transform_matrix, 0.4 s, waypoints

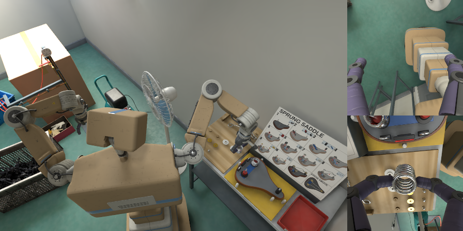R 132 -567 162, 1 0 -100, -42 91 -1, 30, tips 0 -25 130, 0 22 130. L 331 238 264, 0 0 -100, 0 -100 0, 126, tips 0 75 146, 0 -74 147. Base. Camera -414 -197 1203, 63 -3 -77, -13 -99 -7
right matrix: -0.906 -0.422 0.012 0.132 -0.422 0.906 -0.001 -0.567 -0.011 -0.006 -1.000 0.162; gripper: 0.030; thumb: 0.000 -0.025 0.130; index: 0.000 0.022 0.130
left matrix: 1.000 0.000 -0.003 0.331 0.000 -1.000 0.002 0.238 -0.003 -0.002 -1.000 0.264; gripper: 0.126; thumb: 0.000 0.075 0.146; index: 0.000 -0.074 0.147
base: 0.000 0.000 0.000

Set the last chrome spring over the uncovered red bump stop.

right matrix: -0.847 -0.531 0.001 0.039 -0.531 0.847 0.001 -0.577 -0.001 0.000 -1.000 0.183; gripper: 0.015; thumb: 0.000 -0.023 0.129; index: 0.000 0.019 0.129
left matrix: 1.000 0.000 -0.001 0.331 0.000 -1.000 0.001 0.238 -0.001 -0.001 -1.000 0.264
